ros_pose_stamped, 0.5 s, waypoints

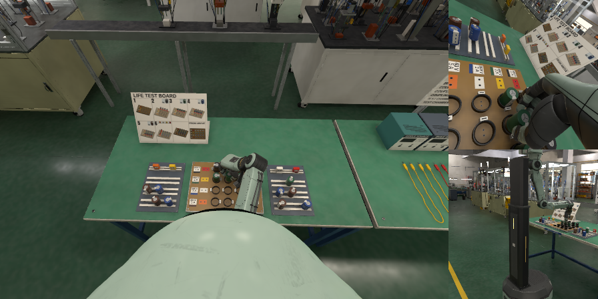R 571 -24 85, 0 0 -100, 70 71 0, 26, tips 19 32 148, 31 77 150, 8 78 150, -14 52 67. Base. Head 0 55. Camera 102 0 978, 57 0 -82, 0 -100 0
pose: {position: {x: 0.5710, y: -0.0237, z: 0.0851}, orientation: {x: -0.378, y: -0.926, z: 0.000, w: 0.000}}
gripper: {position: 0.0260}
thumb: {thumb_x: 0.0189, thumb_y: 0.0321, thumb_z: 0.1485}
index: {index_x: 0.0305, index_y: 0.0766, index_z: 0.1496}
middle: {middle_x: 0.0079, middle_y: 0.0778, middle_z: 0.1500}
ring: {ring_x: -0.0137, ring_y: 0.0516, ring_z: 0.0673}
base: {forward: 0.0000, left: 0.0000, turn_left: 0.000}
head: {pan: 0.000, tilt: 0.960}

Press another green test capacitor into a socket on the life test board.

pose: {position: {x: 0.5742, y: -0.0202, z: 0.0795}, orientation: {x: -0.374, y: -0.927, z: 0.001, w: 0.000}}
gripper: {position: 0.0110}
thumb: {thumb_x: 0.0210, thumb_y: 0.0621, thumb_z: 0.1385}
index: {index_x: 0.0286, index_y: 0.0633, index_z: 0.1452}
middle: {middle_x: 0.0079, middle_y: 0.0619, middle_z: 0.1432}
ring: {ring_x: -0.0137, ring_y: 0.0509, ring_z: 0.0677}
